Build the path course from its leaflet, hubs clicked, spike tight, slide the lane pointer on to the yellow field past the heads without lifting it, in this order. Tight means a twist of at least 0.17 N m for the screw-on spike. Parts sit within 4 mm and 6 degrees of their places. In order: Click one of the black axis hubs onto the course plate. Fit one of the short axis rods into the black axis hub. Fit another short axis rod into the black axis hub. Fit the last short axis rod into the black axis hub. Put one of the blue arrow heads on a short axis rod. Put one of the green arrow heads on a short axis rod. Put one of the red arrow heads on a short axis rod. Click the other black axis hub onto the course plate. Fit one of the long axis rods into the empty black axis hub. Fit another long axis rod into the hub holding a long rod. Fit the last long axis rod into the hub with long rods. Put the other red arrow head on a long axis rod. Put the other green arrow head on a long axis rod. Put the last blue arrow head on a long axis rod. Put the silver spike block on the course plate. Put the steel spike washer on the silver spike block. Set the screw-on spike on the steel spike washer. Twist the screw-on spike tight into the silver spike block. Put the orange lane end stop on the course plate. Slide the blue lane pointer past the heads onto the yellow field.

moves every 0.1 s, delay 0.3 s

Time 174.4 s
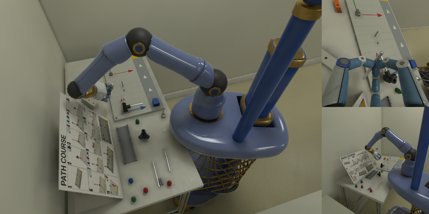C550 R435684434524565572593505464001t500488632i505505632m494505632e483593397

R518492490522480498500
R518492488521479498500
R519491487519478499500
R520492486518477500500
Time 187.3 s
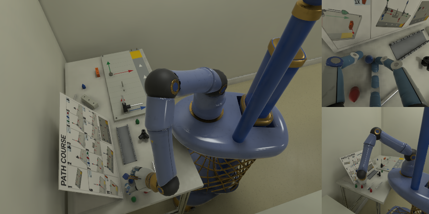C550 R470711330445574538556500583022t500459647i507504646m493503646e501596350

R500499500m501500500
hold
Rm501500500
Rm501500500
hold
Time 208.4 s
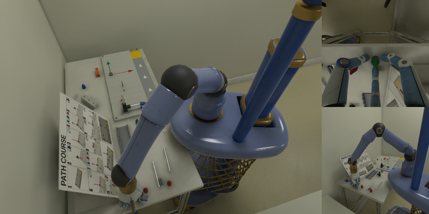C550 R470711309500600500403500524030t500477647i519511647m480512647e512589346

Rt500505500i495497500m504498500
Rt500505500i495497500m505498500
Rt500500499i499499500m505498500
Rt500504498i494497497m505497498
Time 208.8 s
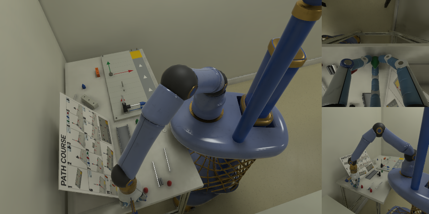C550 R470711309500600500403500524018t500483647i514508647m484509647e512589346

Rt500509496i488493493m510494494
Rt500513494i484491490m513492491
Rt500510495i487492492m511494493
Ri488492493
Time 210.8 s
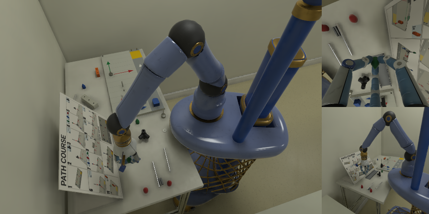C550 R464689347500600499416500554014t500485646i512507647m486508646e518569370

R490480558501519499500
R490480558501519499500
R490480558501518500500
R490480558501517500500
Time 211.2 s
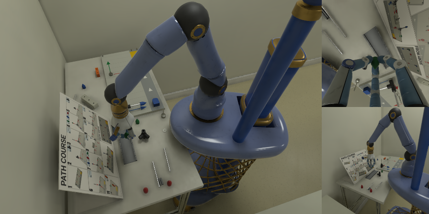C550 R461681372500600499434501575014t500485646i512507647m486507646e522564381

R490480558501516500500
R490480558501515500500
R490481557501513500500
R491486553501511500500
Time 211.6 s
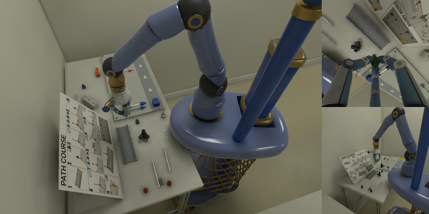C550 R457672396500600499454500589014t500485646i512507647m486507646e523562389

R492492546501509499500e487505505
R495501529501506500500
R498508510i484488490
R500507501
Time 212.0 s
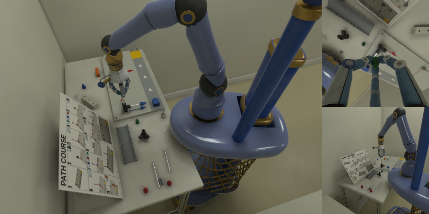C550 R454666419500600500470500595014t500485646i512507647m486507646e520563394

R500503499
hold
R500501500
hold
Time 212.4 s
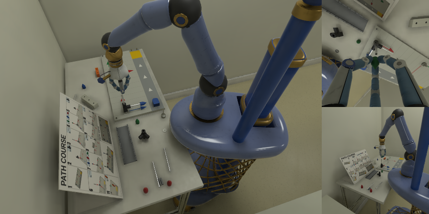C550 R454669421500600500472500596014t500485646i513507647m487507646e518564394

hold
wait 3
R499500500499500500500
R498502499497500502500
R497503499497500503500
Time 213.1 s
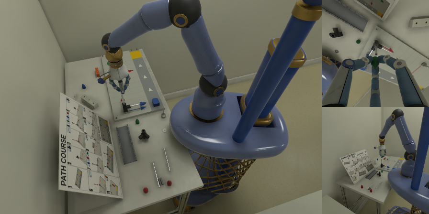C550 R454669421500600500472500596014t500485647i513507647m487507646e518564394

R498504500497500502500
R499505499
R499506500
R500506500
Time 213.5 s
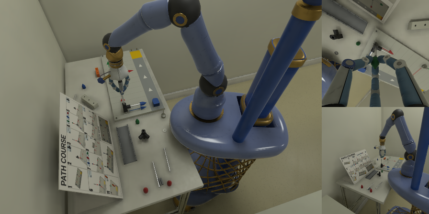C550 R453670421497600497472502596014t500485647i513507647m487507646e517564395

R500506500
R500505500
R500505500
R500505500
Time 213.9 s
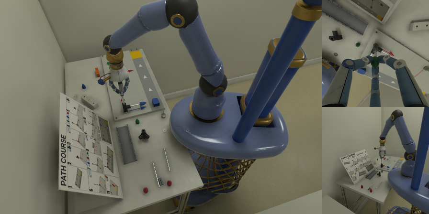C550 R452673421497600496472503596014t500485647i513507647m487507646e516565395

R500506500
R500506500
R500505500
R500505500
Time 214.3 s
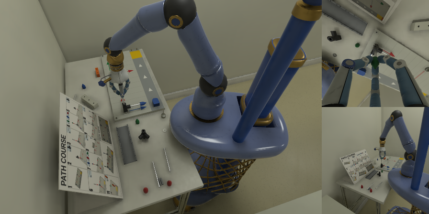C550 R452675421497600496472503596014t500485647i513507647m487507646e514566395

R500505500
R500504500
hold
hold
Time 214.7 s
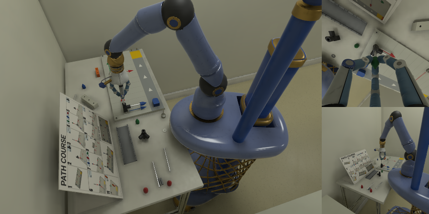C550 R452677421497600496472503596014t500485647i513507647m487507646e513566395

Rt500510495i488490492m510494495
Rt500504499i496497498m504498499
Rt500499500i500501500m499500500
Rt500499500i501501500m499501500
R500501500t500498500i501501500m498501500
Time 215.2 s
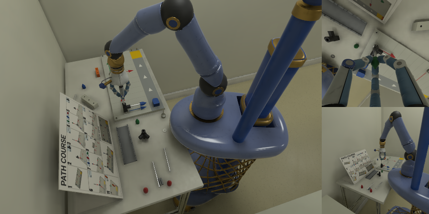C550 R452678421497600496472503596015t500484647i513507647m486507646e513566395

Rt500498500i502501500
Rt500494500i506503500m495503500
Rt500490499i510506499m491506500
Rt500487499i513507499m487508500
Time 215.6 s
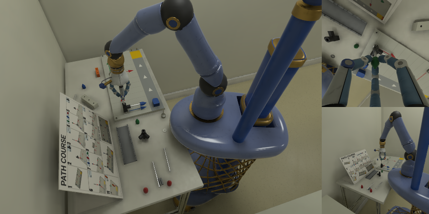C550 R452678421497600496472503596020t500482647i515508647m484508646e513567395

Rt500490500m491506500
hold
hold
hold
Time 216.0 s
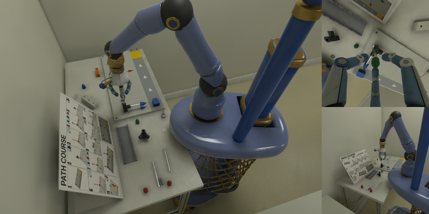C550 R452678421497600496472503596046t500469646i526515646m473515646e513567395

hold
R500499500
R500496500
R501490499500499501500
R502479493501493502500
R504470483501484502500
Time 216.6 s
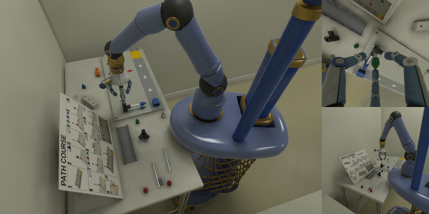C550 R452678421497600496472503596050t500467647i529516646m472517646e513566395

R505473467503470504500
R507482455504458506500
R509489452505453506500
R510492456506452506500
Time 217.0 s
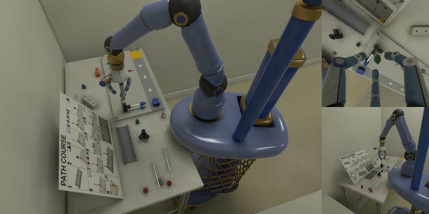C550 R453668416495600497457501590050t500467647i529516646m472517646e523562395

R511495460508452506500
R513496464509452505500
R514497466509453505500
R514497468510453504500
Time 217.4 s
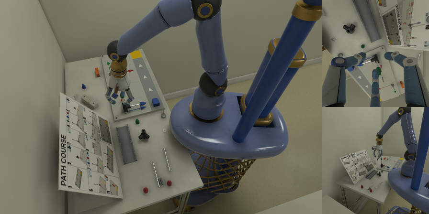C550 R456664397486599500410488542050t500467647i529516646m472517646e535558394

R515498470511453504500
R516499471512453504500
R516500473513454504500
R515500474514454503500
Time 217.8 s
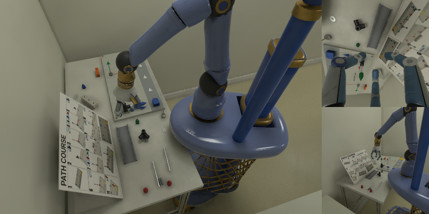C550 R462663383479598503406480473050t500467647i529516646m472517646e543557395

R515499474515454503500
R516500474516455503500
R516501475517455503500
R516502476518455502500
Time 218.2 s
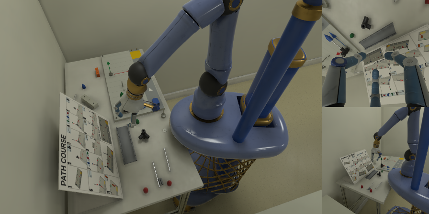C550 R468662371471595505446488417050t500467647i529516646m472517646e547556396

R516503476519456502500
R517504476520456502500
R517505476521457501500
R518507477522457501500
